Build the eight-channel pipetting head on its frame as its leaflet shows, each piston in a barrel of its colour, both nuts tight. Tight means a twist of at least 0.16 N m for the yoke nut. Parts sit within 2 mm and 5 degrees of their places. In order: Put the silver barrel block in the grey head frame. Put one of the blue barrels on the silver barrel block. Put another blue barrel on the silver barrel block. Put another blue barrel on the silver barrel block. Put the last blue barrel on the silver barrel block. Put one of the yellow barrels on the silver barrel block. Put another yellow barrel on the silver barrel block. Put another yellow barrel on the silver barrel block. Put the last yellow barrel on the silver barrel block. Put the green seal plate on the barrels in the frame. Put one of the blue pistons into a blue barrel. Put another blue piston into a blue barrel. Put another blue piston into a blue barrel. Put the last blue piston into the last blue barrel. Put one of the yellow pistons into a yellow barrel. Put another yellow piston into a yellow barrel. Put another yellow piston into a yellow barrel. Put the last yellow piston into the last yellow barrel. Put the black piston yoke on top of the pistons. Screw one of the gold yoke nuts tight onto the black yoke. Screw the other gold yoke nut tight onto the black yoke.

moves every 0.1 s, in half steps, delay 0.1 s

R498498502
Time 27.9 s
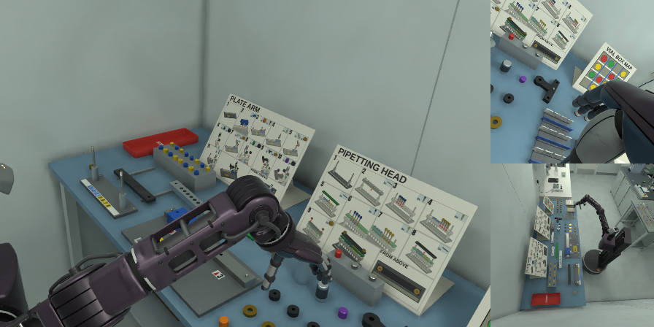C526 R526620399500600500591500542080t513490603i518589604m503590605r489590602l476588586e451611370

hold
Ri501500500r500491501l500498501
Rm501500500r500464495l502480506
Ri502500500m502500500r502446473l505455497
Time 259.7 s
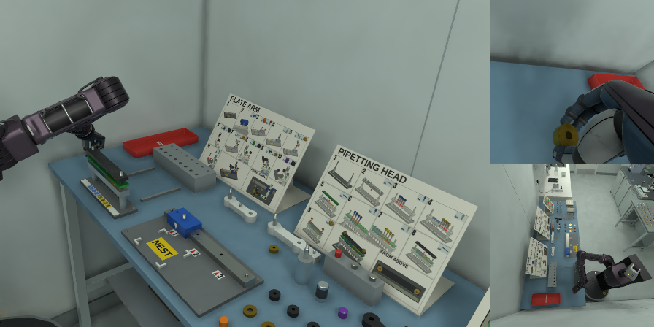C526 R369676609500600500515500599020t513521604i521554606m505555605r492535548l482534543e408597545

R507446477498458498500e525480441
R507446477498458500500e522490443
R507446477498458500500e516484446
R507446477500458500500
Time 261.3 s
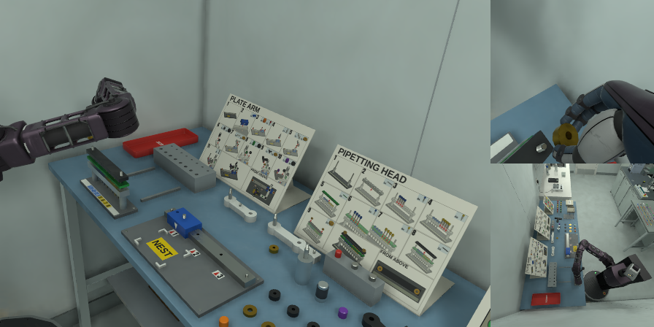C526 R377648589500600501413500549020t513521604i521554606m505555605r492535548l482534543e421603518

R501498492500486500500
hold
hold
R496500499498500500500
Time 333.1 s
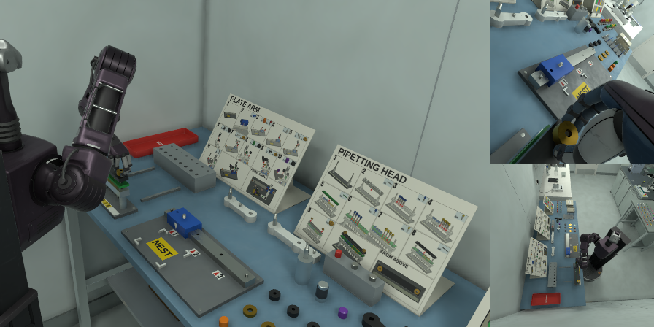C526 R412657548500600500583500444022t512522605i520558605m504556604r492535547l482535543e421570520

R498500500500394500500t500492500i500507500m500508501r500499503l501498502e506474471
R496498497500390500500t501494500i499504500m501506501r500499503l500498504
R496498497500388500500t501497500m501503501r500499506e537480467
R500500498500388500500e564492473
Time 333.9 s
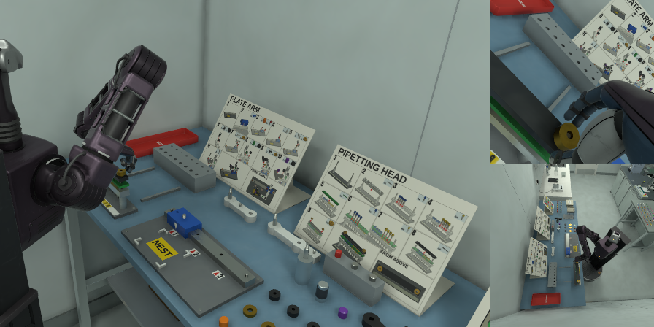C526 R412657548500600499560500580036t513515605i520564605m505564605r492534554l482534548e440567509

R498500500500390500500e649588448
R502500500502390500500l501499501e632592438
R502500500502394500500
R500500500500398500500e556536447
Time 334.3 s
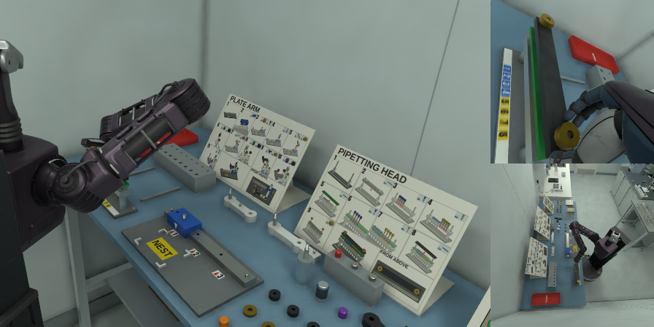C526 R412657547501600500488500599036t513515605i520564605m505564605r492534556l482533549e467581500

R498498502500408502500
R497498504500418502500e525528481
R499498506500424502500e535566499
R499500504500420502500e541600512
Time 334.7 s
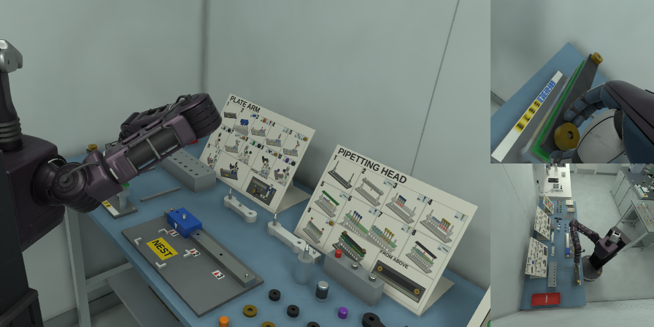C526 R412657548501600500427501569036t513515605i520564605m505564605r492534556l482533550e477591492

R500500502500412500500
R500500500500404500500
R496500499500394500500
R496500499500388500500
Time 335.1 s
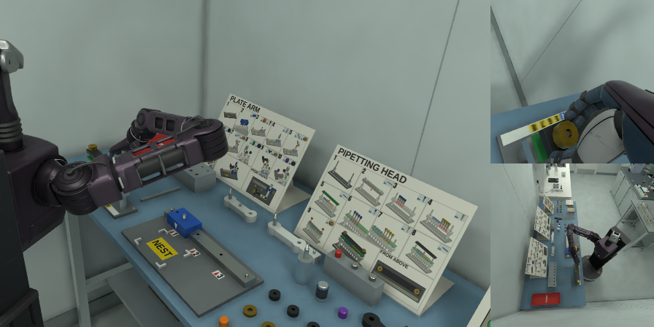C526 R412657548501600500402501520036t513515605i520564605m505564605r492534556l482533550e480603497

R496500499500388500500e462524571
R496500499500390500500e448492571
R494502499500392500500e428442569
R496500499500410498500e416404553
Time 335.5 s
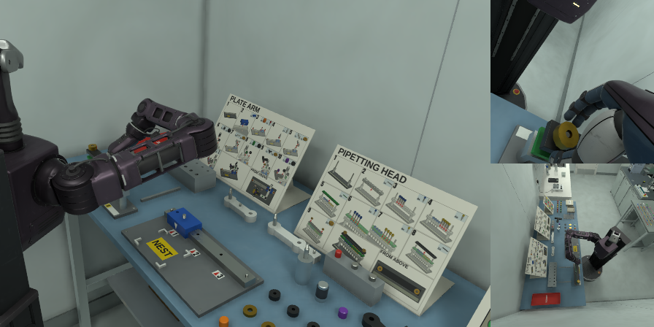C526 R412657548499600500416499446036t513515605i520564605m505564605r492534556l482533550e473608510

R498498500500448498500e442424526
hold
hold
hold
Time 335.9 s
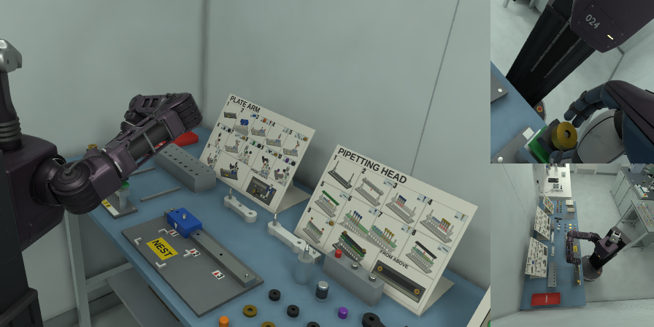C526 R412657548499600500437499422036t513515605i520564605m505564605r492534556l482533550e462596517

hold
hold
Rt500510500i500491500m500490500
Rt500504500i500498500m500498500
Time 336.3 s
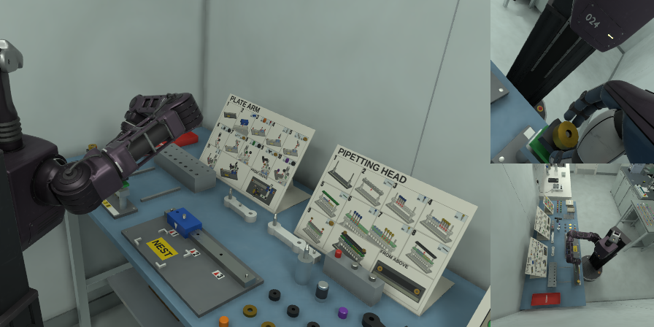C526 R412657548500600500437500422034t513516605i520562605m505562606r492534556l482533550e462596517

Rt500509498i500496499m500496498r500500498l500500499
R498498500t500505500i500495500m500495500r499500500l500500501
Rt500504500i500496500m500495500
R498498498500506500500t500497501i500496501r500500501l500500501
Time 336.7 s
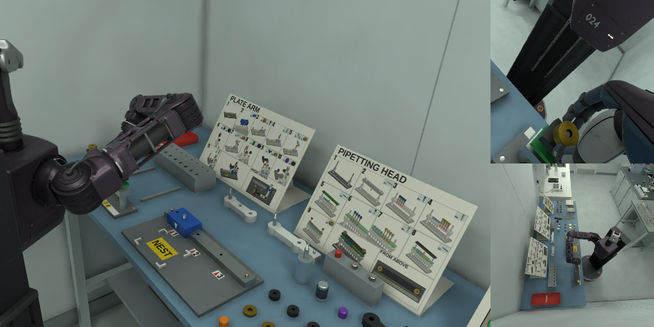C526 R412657548500600500437500422022t513522605i520557606m506557606r491534555l482533550e462596517

R498500498502542500500t500502499i500499499m500500499e522490473
R498500500500584500500t501509498i499497499m500498499r500500498l500500498e550502448
R498500500500608500500t502515496i499496498m500496498e570526433
R498498498500612500500i499495498r500500497l501500498
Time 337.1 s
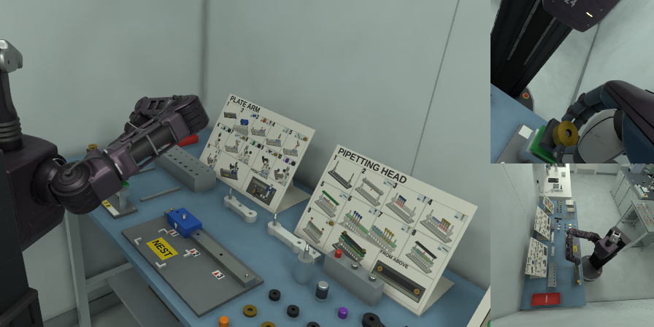C526 R412657548500600500413500451022t512522604i520557605m506556605r492534555l482533549e466595512

R498498498500614500500t503514496i499493498m499494498l501501498e553504423
R496498497500614500500r500500498
R496498497502608502500r500500498l500500498
R494498499502602500500r500500498l500500498
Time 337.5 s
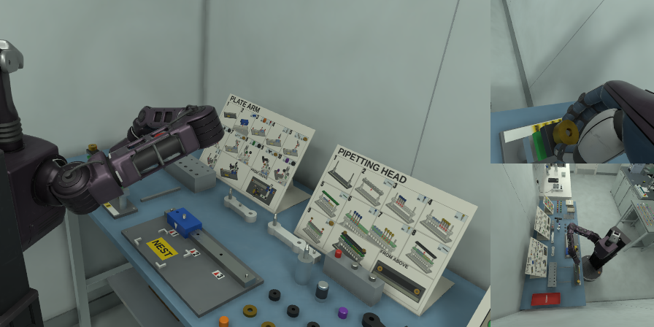C526 R412657548501600500404501527020t512523604i520557605m505555605r492534552l483534547e476596498

R494498499500584500500e437382477
R494496499500564502500r500500498l500500498e435400487
R496498497500550500500e461448492
R496498497500544500500e493488495
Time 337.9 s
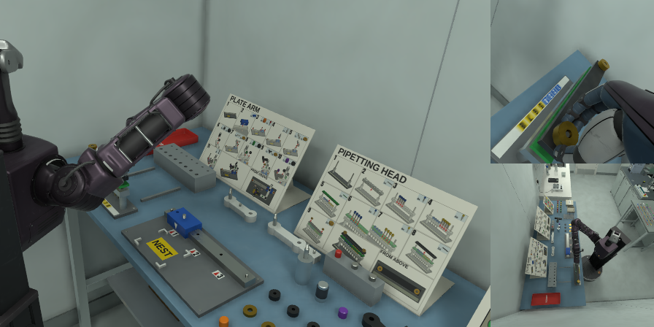C526 R412657548500600500431501572020t511522604i520556605m505555605r492533550l482533545e467577493

R496498499500546500500r500501498l500501499e518522501
R494500499500564500500e538554514
R496498499502590500500e531568535
R496496501502610500500
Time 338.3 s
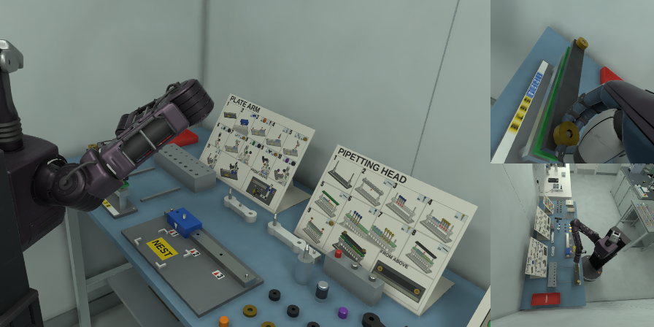C526 R412657548500600499463501593020t510523604i520556605m505555605r492534548l482534544e469579493

R496498501502614498500t505514497i499494499r500501499l500501499e441486573
R494498501500614498500e403452573
R494498501500614498500e368424560
R496498501500614498500e345414543
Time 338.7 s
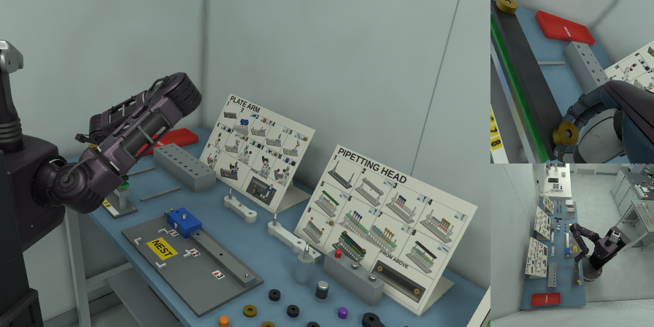C526 R412657547499600499540501592020t511523604i519556605m505555605r492535547l482535543e461580506

R495498503501614496500e362442535
R497498504500614498500e385470528
R498498502500612498500e404484523
R497498504500614498500e412492520
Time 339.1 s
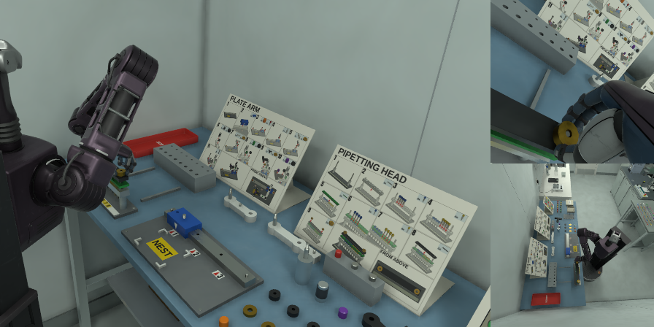C526 R412657547499600499593501537020t511523605i519556605m505555605r492535547l482535543e435568514

R497498504500614498500
R497498504500614500500
R500500502500612500500e482522528
R500500502500582500500e480510515
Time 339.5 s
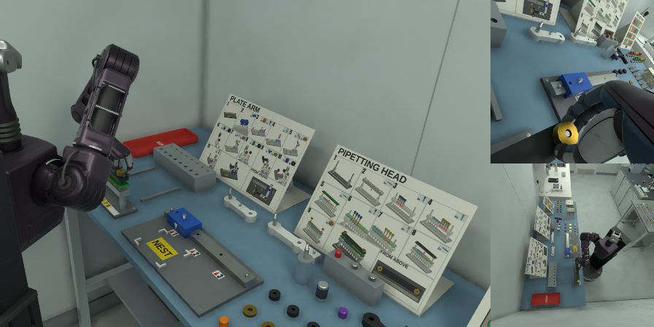C526 R412657548499600500592501461020t512523605i520557605m505555605r492535547l482535543e423569518

R500498502500542498500
hold
hold
R500498502498496500500t504512496m501496498r500501500
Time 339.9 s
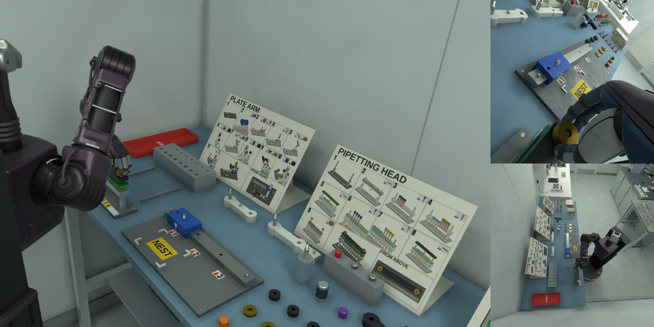C526 R412657548500600500578500437020t512523605i520556605m504555605r492535547l482535543e420570520

R500498502498486500500t502506498i500497499m500498499e508502499
R500498500500450500500t500499500i500501500m500501500r500499500e523500495
R500498500500414500500t500497500i500502500m499502500r500499500
R500498500500392500500t499496500i500505500m500505500e508472471
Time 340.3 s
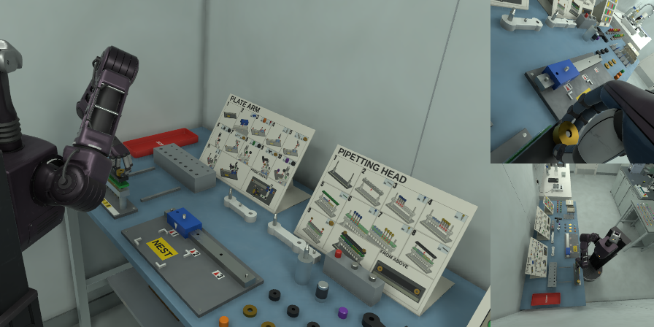C526 R412657548500600500590500455022t512522604i520558605m505556605r492535547l482535543e422570520

R498500500500388500500t500492500i500508500m500508500r500500502l500500501
R496498497500390500500t500493500i500505500m501506500r500499505l501498504e535478467
R498500498500390500500t501496500l500499503
R500500500500390500500l500498505e589506472
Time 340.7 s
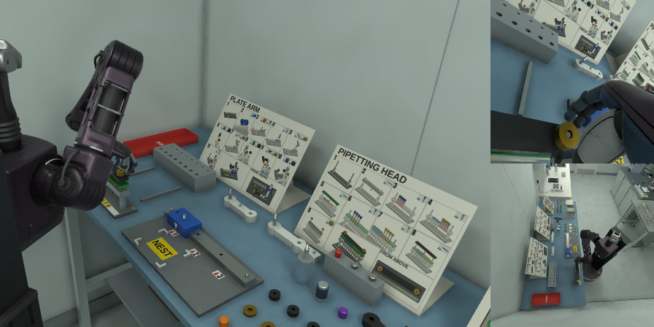C526 R412657548500600499591500540037t512514604i520564605m505564605r492534551l482534546e429565513

R498500500500390500500r500500502l500500503
R498500502502390502500e618532464
R498498500502390502500r500500502l500500501e641560457
R498498500502390500500l500500501e652588451
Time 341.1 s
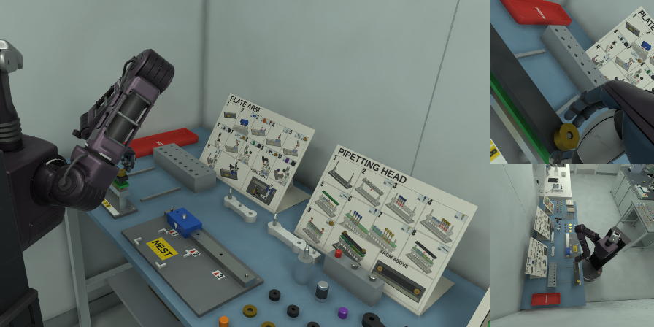C526 R412657548500600499545501589037t513514604i520564605m505564605r492534553l482534549e445568508

R502500500502392500500r500500502e631592442
R502502500500394500500l501499501e598574437
R500500500500400500500
R498500502500408500500
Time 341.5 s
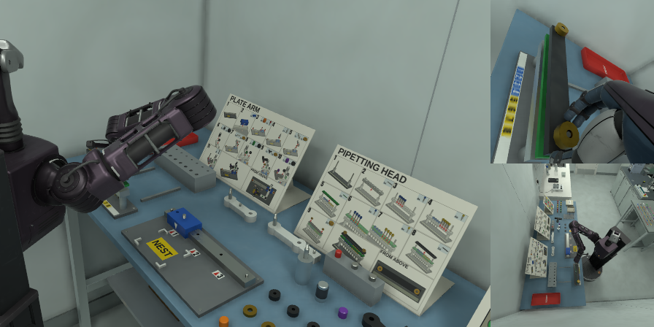C526 R412657547501600499472501596037t513514604i520564605m505564605r492534555l482533550e471584497

R497498504500418502500e523520481
R497498506500426502500e533552495
R500498502502448502500
hold
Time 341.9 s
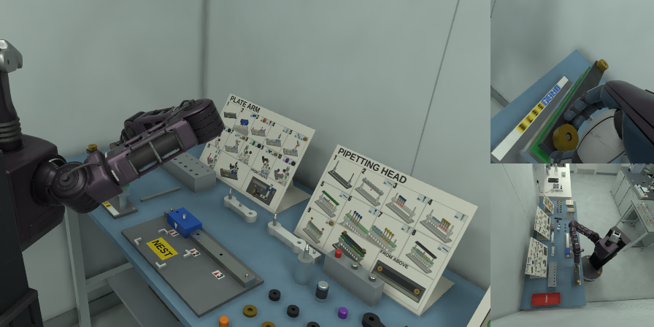C526 R412657548500600500426500567037t513514604i520564605m505564605r492534555l482532550e476590492

hold
R496500499
hold
hold
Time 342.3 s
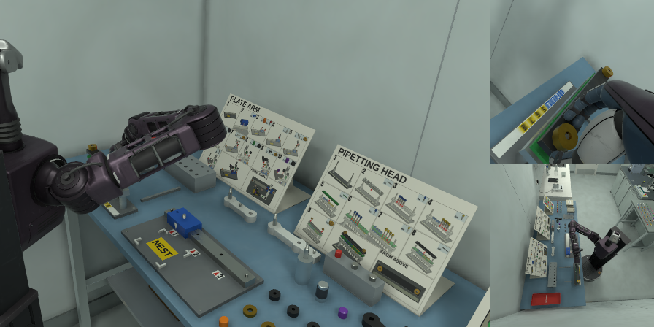C526 R412657548500600501422500563037t513514604i520564605m505564605r492534555l482532550e478593492

hold
R500500500
R500502500
hold
hold
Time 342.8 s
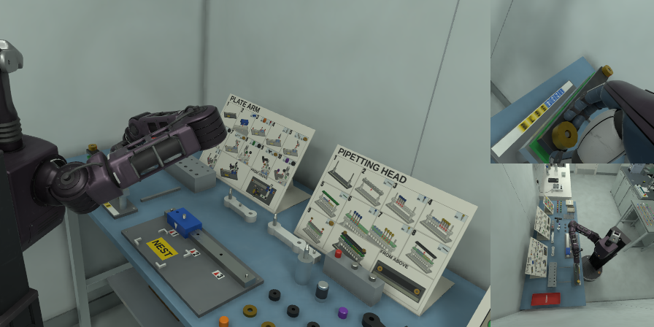C526 R412657548500600501423500563037t513514604i520564605m505564605r492534555l482532550e478593492

hold
R498498498t500510500i500490500m500491500
R498498498500498500500t500503500i500498500m500499500
Rt500508499i500496499m500497499r500500499l500501499
R498500500498502500500t500504500i500495500m500495500r499500500l500501500
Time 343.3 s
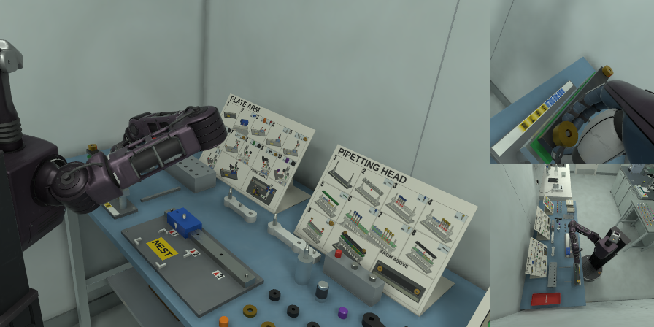C526 R412657548500600501422499563027t513520605i520559606m505560605r492534555l482532550e478594492

R498500500498502500500i500495500m500496500
R496500499500504498500t500498500i500496500m500496500r500500501l500500501
R498500500500528498500t500501500m501500500e497486495
R498500498500558500500t501507498i500496499m500498499r500500499l500500499
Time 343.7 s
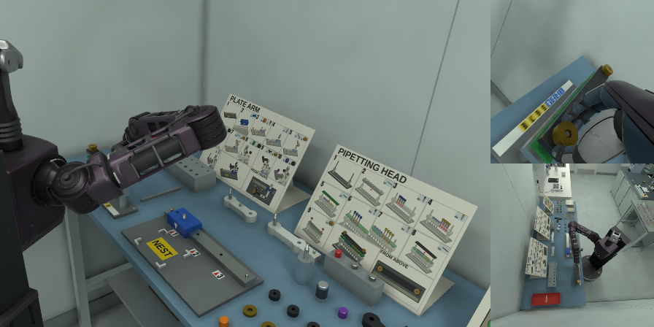C526 R412657548500600500424500565023t513520605i520557606m505557605r492534555l482533550e478593492

R498500498500578500500t501513497i499494498m500495498r500500497l500500498
R498500500500590500500i499493498m499494498
R498498502500596500500t501511497i498492497m499492497l501500498
R498498502502602500500i499492498r500500498l501500498
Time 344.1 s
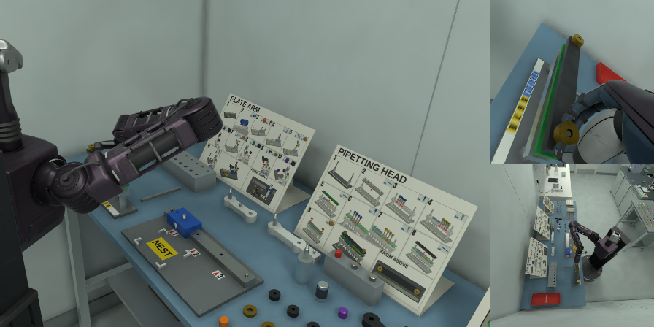C526 R412657547501600499469501595020t513524604i520556605m505557605r492534553l482533548e475589494

R498498502502588500500m500493498r500500498
R500498502502552500500m500494498r500500498l500500498
R500498500t500510498i499495499m500496499r500500498l500500498
Rt500509498i499496499r500500498
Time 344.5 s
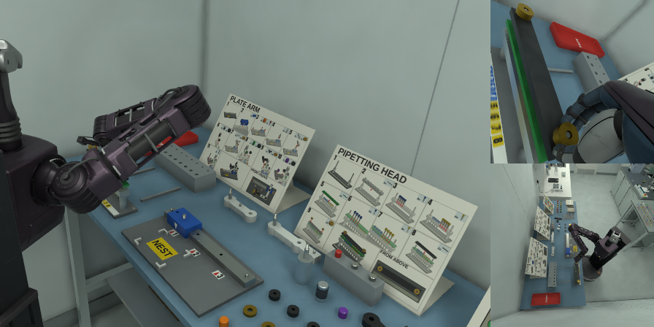C526 R412657548500600500518500598020t513522604i521555605m505556605r492534551l482533546e468586504

Rt501511498r500500498l500500498
Rt501513496i498493498m500494498r500501498
Rt502522493i498489497m500491496l500501499
R500500500500502500500t502525490i498487496m500489495l500501499
R498500500498530500500t502526490i498486496m499487495r499501499e465470517
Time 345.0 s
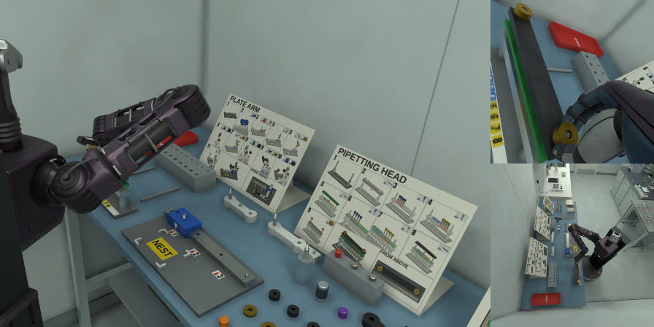C526 R412657548500600500518500598020t513523604i520555605m505556605r492534548l482534544e467586504

R498500500498566500500l500501499e414432534
R498498502500572500500i497486495e395420530
R498498502500558498500t502524491i497487495m500488495r500501499e405432517
R498498502500546500500t502520494i498491497m500491497e422450509
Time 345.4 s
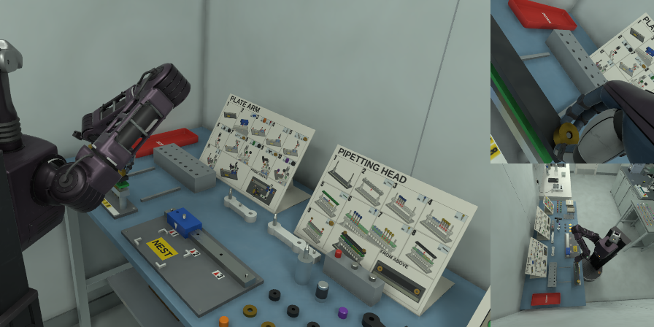C526 R412657548500600500553500585019t512523604i520554605m505555605r491535547l482535543e454576509

R498500502500542500500t503519494
R498500502500540500500t503520493
R498500502500540500500t504519494
R498498502500540500500t505520493m500490496e468496514
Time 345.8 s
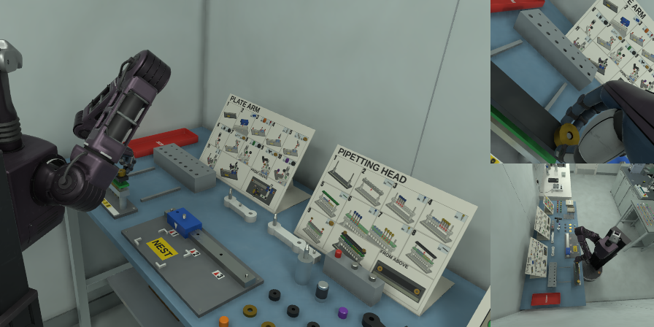C526 R412657548500600500575500566019t510523604i520554605m505556605r491536547l482535543e442570512

R498500502498540500500t506523492i498490497m500488495e460490509
R500500500498540500500t508526490i498489496m500487494e451482503
R500498500500540500500t509527490i498489496m499486494
R500498500500540500500t510527490
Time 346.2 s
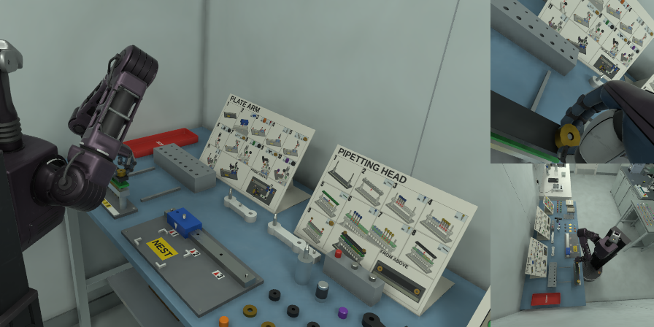C526 R412657548500600499591501542019t508523604i520553605m506556605r491536547l482535543e434568514

R500500500500540500500t511527490e471498508
R500500500500540498500e457492504
R500498500500540498500
R500498498500540500500t514527489
